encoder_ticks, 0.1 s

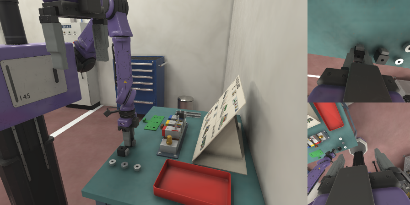R joints 145 23 60 83 99 117 -171, 478 -105 424, 0 0 -100, 0 -100 0, 94. L joints 139 -1 8 134 -44 -8 64, 337 206 23, 0 0 -100, 18 -98 0, 29. Torso joints 798. Base. Camera 773 -366 468, -44 82 -35, 88 47 -2
3694,2314,2734,2987,3174,3381,99,94,3626,2041,2137,3575,1552,1962,2776,29,798,0,0,2048

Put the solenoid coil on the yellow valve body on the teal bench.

3694,2314,2734,2987,3174,3381,99,94,3625,2041,2137,3574,1552,1962,2776,44,798,0,0,2048
